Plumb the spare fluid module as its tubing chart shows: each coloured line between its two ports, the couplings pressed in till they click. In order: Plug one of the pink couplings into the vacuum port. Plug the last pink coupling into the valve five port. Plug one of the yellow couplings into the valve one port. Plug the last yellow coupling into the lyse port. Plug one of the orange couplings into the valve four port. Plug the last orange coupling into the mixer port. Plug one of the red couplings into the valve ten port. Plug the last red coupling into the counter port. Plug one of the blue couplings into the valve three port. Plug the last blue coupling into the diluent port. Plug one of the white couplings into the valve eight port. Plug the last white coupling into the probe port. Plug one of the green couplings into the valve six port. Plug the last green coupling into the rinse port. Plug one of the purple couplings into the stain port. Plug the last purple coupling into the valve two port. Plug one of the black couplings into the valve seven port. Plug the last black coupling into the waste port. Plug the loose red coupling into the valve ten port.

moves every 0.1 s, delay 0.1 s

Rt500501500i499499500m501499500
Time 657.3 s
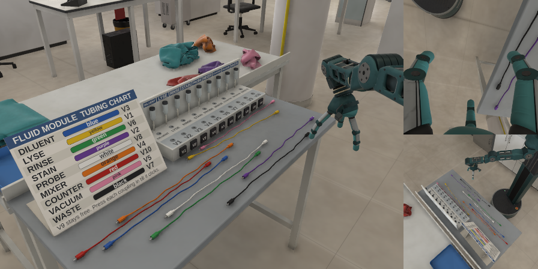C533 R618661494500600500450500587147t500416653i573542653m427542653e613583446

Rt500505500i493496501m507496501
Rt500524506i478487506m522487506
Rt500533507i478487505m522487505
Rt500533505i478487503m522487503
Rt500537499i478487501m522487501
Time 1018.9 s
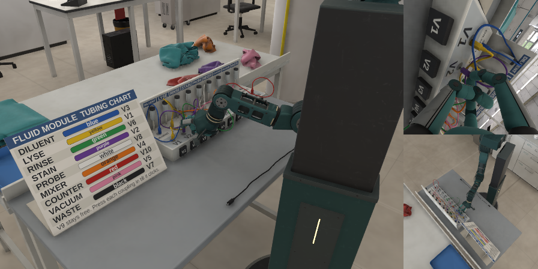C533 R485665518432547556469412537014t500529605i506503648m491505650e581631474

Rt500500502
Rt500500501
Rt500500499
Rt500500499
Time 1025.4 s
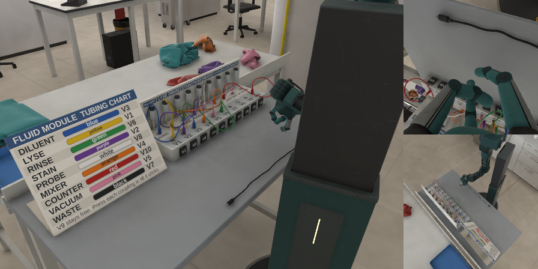C533 R580668526500592540415521451027t500529607i516509652m484509652e619635459

R521506501502495481500
R522506500502495481500
R523505499502495481500
R524505499502495481500
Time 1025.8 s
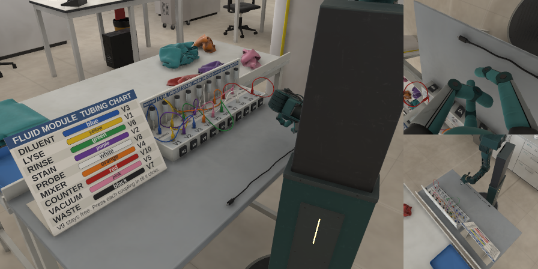C533 R590670526522587543429545446027t500529606i516509652m484509652e621635458

R524506499502495482500
R522510500501495485500
R519514502501496488500
R514515503501498493500
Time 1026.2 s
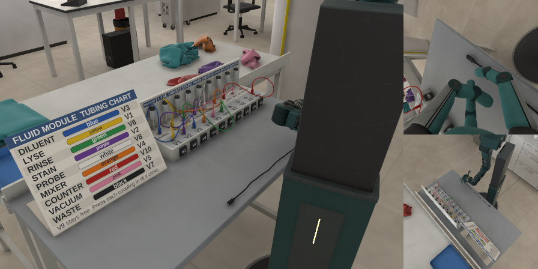C533 R600673526539579547446561442027t500529607i516509652m484509652e625634457

R509513503501499496500
R504508502
hold
hold
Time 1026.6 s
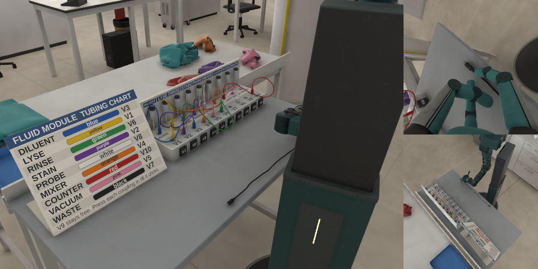C533 R603678527543576549450565442027t500529606i516509652m484509652e626634455

R500500500
R501501501
R505507506
R509512511500499501500
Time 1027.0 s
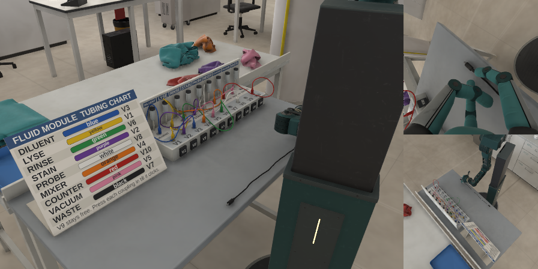C533 R604678528542576549450565442027t500529606i516509652m484509652e626634455

R508513509
R505512505
R501510502
R500508501
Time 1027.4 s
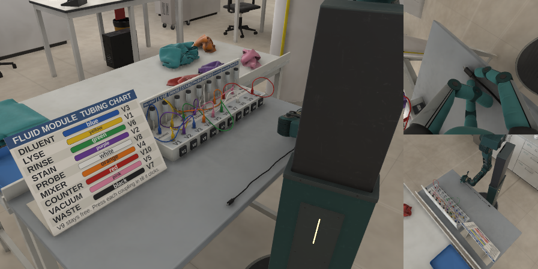C533 R606683531541577549450564442025t500529607i514508652m485509652e624634453

R500507500i503501502m498501502
Ri506503504m496502504
Ri509505506m494503505
Ri511506506m492505505
Rt500500499i496498501m506497500
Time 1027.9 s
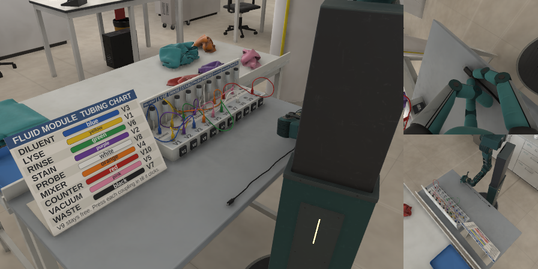C533 R606684531541576550450565442021t500529607i512507651m488507651e624634454

Ri482489488m518489488
hold
R501505501499500500500i486492490m513493490
Rt500500501i488494492m512494492
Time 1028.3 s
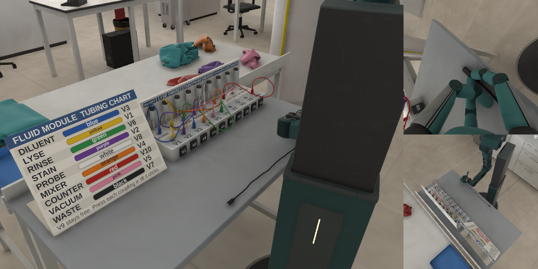C533 R606684531541576549450564442015t500529606i508505650m492505650e624634454

Ri489494493
Rm511494493
hold
hold
